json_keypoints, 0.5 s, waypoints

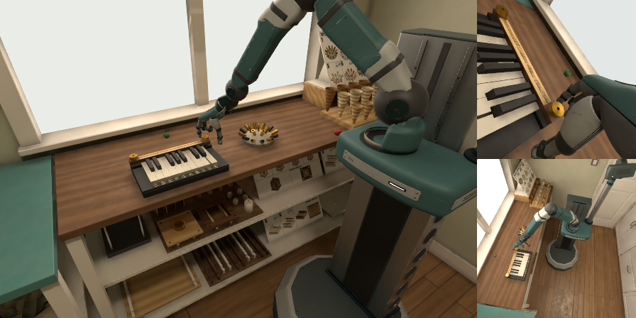R 338 -512 72, 0 -1 -100, 46 -89 1, 54, tips 15 0 124, 15 94 125, 6 44 74. Base. Camera 715 357 574, -42 -73 -54, -87 50 0
{"arm": {"points": [337.9, -511.0, 192.3, 320.8, -479.3, 72.0, 354.9, -545.1, 72.7], "thumb": [15.0, -0.4, 124.2], "index": [14.8, 93.8, 125.1], "middle": [6.1, 43.6, 74.0]}, "base": [0.0, 0.0, 0.000]}

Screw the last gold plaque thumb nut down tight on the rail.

{"arm": {"points": [328.4, -509.4, 191.6, 311.7, -476.4, 71.6, 344.9, -542.9, 71.7], "thumb": [15.0, -1.0, 124.1], "index": [14.9, 94.2, 125.1], "middle": [6.6, 43.2, 73.8]}, "base": [0.1, 0.0, 0.000]}
